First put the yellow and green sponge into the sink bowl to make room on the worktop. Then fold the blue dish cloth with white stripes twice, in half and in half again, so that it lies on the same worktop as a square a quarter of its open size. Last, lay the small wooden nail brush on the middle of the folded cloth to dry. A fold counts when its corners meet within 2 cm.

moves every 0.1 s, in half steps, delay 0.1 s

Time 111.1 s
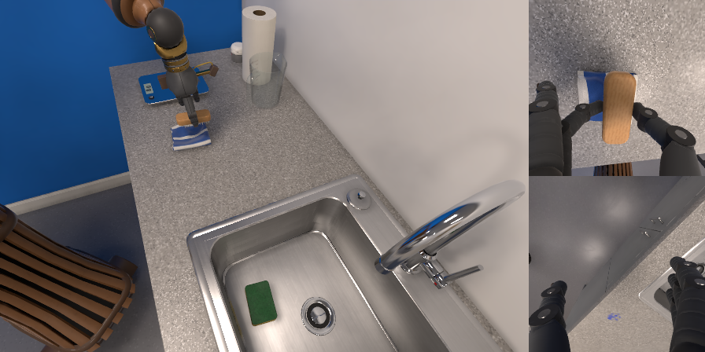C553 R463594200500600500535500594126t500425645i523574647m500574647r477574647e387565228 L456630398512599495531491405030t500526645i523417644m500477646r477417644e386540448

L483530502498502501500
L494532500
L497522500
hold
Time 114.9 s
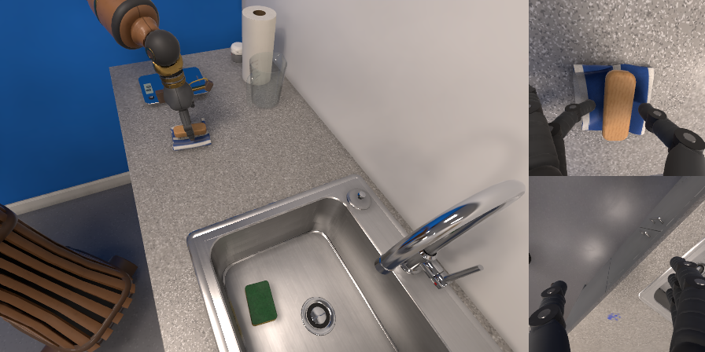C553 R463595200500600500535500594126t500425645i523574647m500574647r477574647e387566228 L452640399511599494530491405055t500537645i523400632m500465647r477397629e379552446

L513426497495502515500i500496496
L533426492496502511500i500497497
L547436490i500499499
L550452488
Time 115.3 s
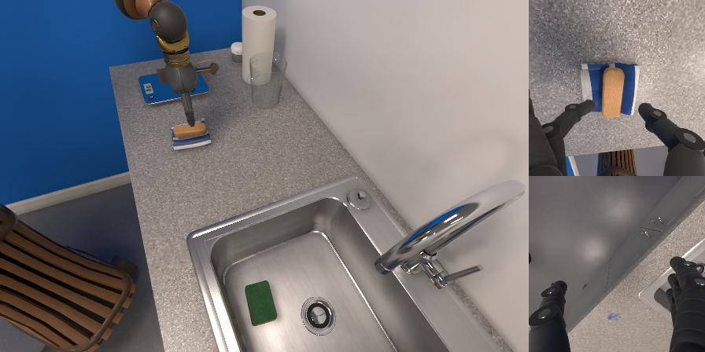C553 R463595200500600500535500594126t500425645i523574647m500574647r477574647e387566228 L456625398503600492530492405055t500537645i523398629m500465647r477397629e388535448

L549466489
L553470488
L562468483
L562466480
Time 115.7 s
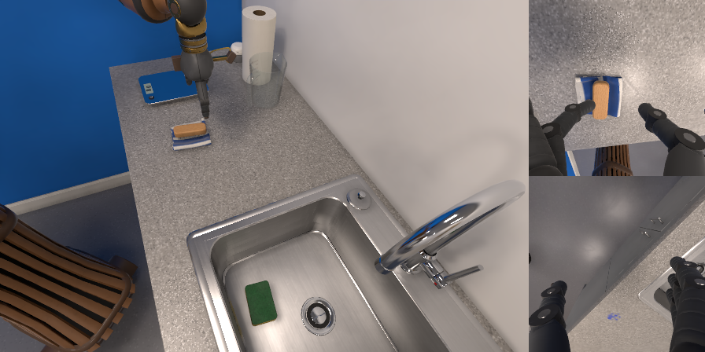C553 R463594200500600500535500594126t500425645i523574647m500574647r477574647e387566228 L467616396503600492529491405055t500537645i523398629m500465647r477397629e390557440

L549472483
L533482489
L513490497
hold
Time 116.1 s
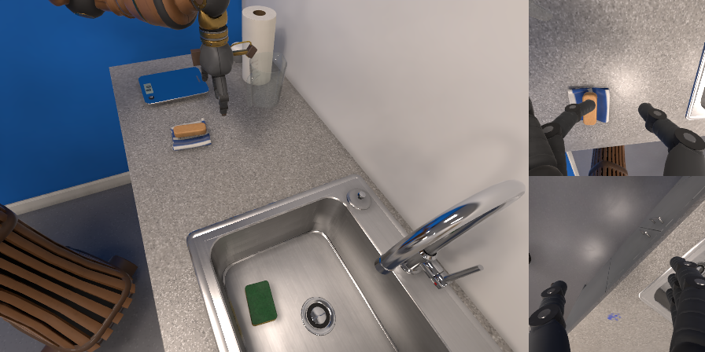C553 R463595199500600500535500594126t500425645i523574647m500574647r477574647e387566228 L479610392503600492530491405055t500537645i523398629m500465647r477397629e398569428

L498500501
hold
hold
hold
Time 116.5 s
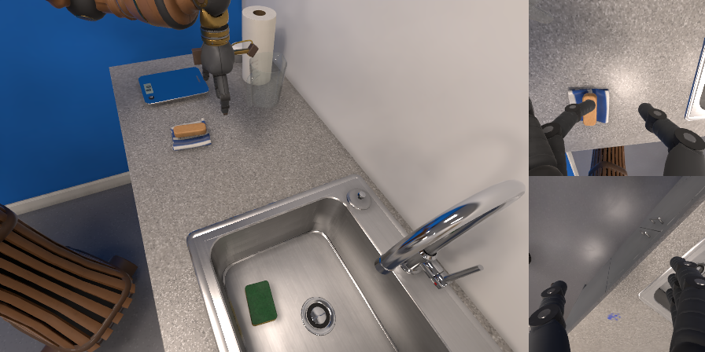C553 R463594200500600500535500594126t500425645i523574647m500574647r477574647e387566228 L479610392503600492530491405055t500537645i523398629m500465647r477397629e399569427

hold
hold
hold
hold
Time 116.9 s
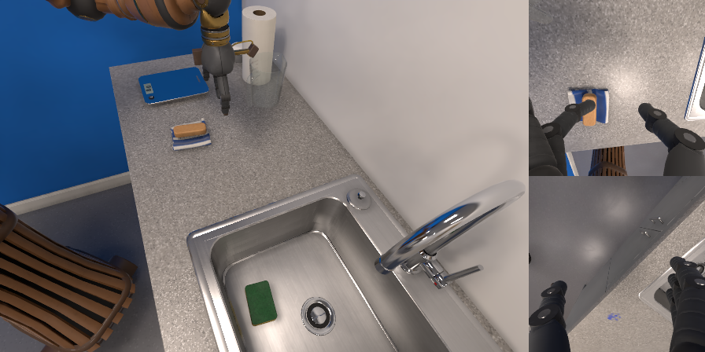C553 R463595200500600500535500594126t500425645i523574647m500574647r477574647e387566228 L479610392503600492530491405055t500537645i523398629m500465647r477397629e399569427

hold
hold
hold
hold
hold
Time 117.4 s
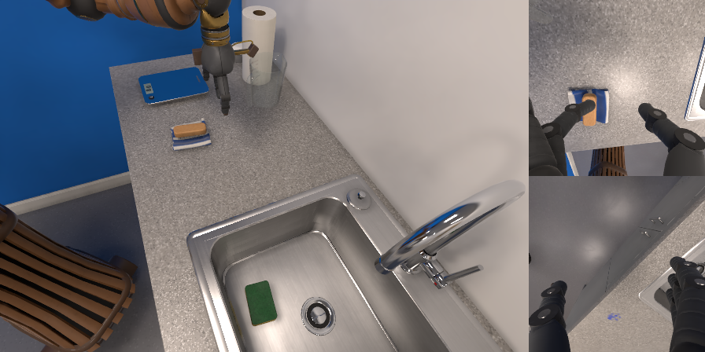C553 R463595200500600500535500594126t500425645i523574647m500574647r477574647e387566228 L479610392503600492530491405055t500537645i523398629m500465647r477397629e399569427

hold
hold
hold
hold
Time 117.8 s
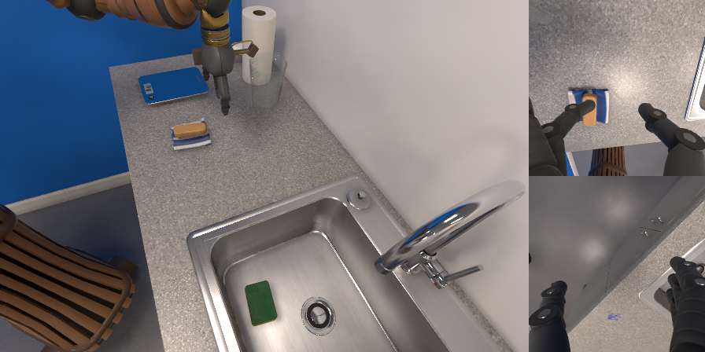C553 R463595200500600500535500594126t500425645i523574647m500574647r477574647e387566228 L479610392503600492530491405055t500537645i523398629m500465647r477397629e399569427

done
